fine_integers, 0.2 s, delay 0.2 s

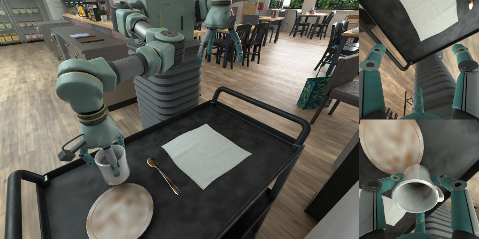R 479 -512 907, -1 0 -100, -100 1 1, 62, tips 0 -44 146, 29 16 145, -32 24 146. L 447 -70 1110, 0 0 -100, 0 -100 0, 142, tips 0 82 147, 71 -41 147, -71 -41 147. Camera 861 -554 1279, -65 49 -57, 62 79 -2
47886,-51177,90721,22020,-22338,-51,6194,0,-4354,14628,2886,1643,14507,-3223,2394,14626,44738,-7040,111018,-31414,-35,33,14210,0,8202,14656,7110,-4105,14652,-7110,-4104,14652

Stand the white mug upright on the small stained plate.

56106,-53826,89418,22588,-21844,2,4743,0,-2118,14057,986,743,13807,-958,-147,13531,44775,-7104,110991,-31419,-35,25,14210,0,8202,14656,7110,-4105,14652,-7110,-4104,14652
